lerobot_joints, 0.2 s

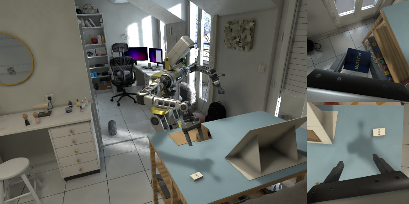R joints 49 87 -53 92 -106 64 31, 454 -558 117, 40 -19 -90, -40 -91 1, 87. L joints 70 89 -72 130 -115 73 58, 397 369 139, 45 11 -89, 24 -97 0, 66. Torso joints 421. Base. Camera 746 -1479 724, -49 80 -35, 86 50 -6
{"right_j1.pos": 49.4, "right_j2.pos": 87.0, "right_j3.pos": -53.1, "right_j4.pos": 91.6, "right_j5.pos": -106.0, "right_j6.pos": 63.6, "right_j7.pos": 31.4, "right_grip.pos": 80, "left_j1.pos": 69.6, "left_j2.pos": 89.4, "left_j3.pos": -71.8, "left_j4.pos": 130.1, "left_j5.pos": -114.6, "left_j6.pos": 73.0, "left_j7.pos": 58.5, "left_grip.pos": 60, "t1.pos": 420.6, "forward.pos": 0.0, "left.pos": 0.0, "turn_left.pos": 0.0}

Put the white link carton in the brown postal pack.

{"right_j1.pos": 49.1, "right_j2.pos": 84.3, "right_j3.pos": -52.6, "right_j4.pos": 80.6, "right_j5.pos": -105.5, "right_j6.pos": 60.6, "right_j7.pos": 26.3, "right_grip.pos": 80, "left_j1.pos": 69.6, "left_j2.pos": 89.4, "left_j3.pos": -71.7, "left_j4.pos": 130.2, "left_j5.pos": -114.6, "left_j6.pos": 73.0, "left_j7.pos": 58.5, "left_grip.pos": 54, "t1.pos": 420.6, "forward.pos": 0.0, "left.pos": 0.0, "turn_left.pos": 0.0}
